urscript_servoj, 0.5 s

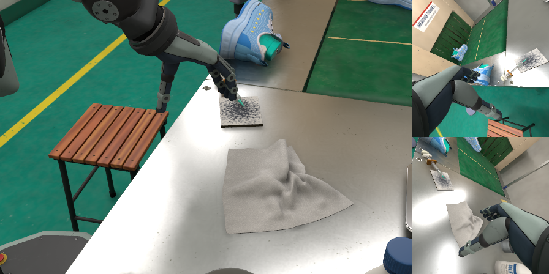R joints 170 -1 -63 132 -44 -17 -37, 350 -402 194, 0 0 -100, 100 0 0, 81, tips 13 -10 103, 18 89 104, 3 89 105, -11 90 102. L joints 159 -5 60 105 51 -23 19, 434 -49 236, 0 0 -100, -100 0 0, 81, tips 13 10 103, 18 -89 104, 3 -89 105, -11 -90 102. Torso joints 630. Camera 130 -946 543, 32 75 -58, 90 -43 -5
servoj([2.9628, -0.0214, -1.1052, 2.2972, -0.7673, -0.3008, -0.6496]) # right
rq_move(0) # right
set_thumb([0.013, -0.010, 0.103]) # right
set_index([0.018, 0.089, 0.104]) # right
set_middle([0.003, 0.089, 0.105]) # right
set_ring([-0.011, 0.090, 0.102]) # right
servoj([2.7824, -0.0827, 1.0492, 1.8333, 0.8844, -0.4073, 0.3378]) # left
rq_move(0) # left
set_thumb([0.013, 0.010, 0.103]) # left
set_index([0.018, -0.089, 0.104]) # left
set_middle([0.003, -0.089, 0.105]) # left
set_ring([-0.011, -0.090, 0.102]) # left
set_torso([0.630])

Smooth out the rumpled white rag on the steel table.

servoj([2.8557, -0.0529, -1.1084, 2.2832, -0.8316, -0.2393, -0.5733]) # right
servoj([2.7813, -0.0839, 1.0482, 1.8309, 0.8843, -0.4092, 0.3361]) # left
